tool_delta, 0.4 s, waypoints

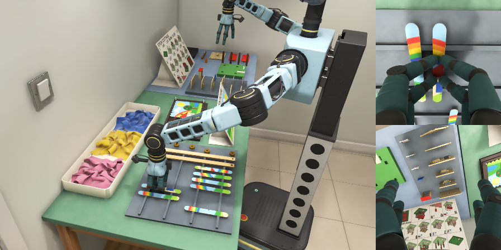R 217 477 1572, 0 100 0, -48 0 -88, 112, tips 19 -66 131, 19 66 131, -19 66 131, -19 -66 131. L -87 766 744, 0 100 0, 19 0 98, 2, tips 19 9 130, 19 -9 129, -19 -9 129, -19 8 129. Base. Camera 798, 1 56 83, 100 -2 0

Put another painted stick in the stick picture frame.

R500500500500500500500 L500512478500500500498t500494498i500510497m500509496r500491496 B500500500
